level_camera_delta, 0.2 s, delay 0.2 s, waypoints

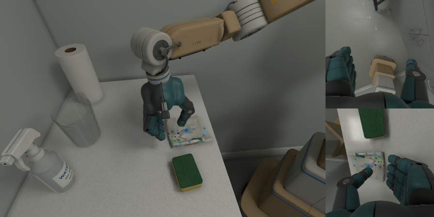R -1 439 384, 13 99 1, -99 13 -8, 43, tips 0 -35 181, 43 34 183, 14 34 183, -14 34 183, -43 34 183. L 483 426 -274, 0 100 0, -91 0 42, 156, tips 0 97 180, 43 -93 183, 14 -93 183, -14 -93 183, -43 -93 183. Camera 516, -4 70 72, 100 6 0

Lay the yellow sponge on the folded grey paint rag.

R520480440499495505548t500475500i500524500m500524500r500524500l500524500 L500500500500501499500
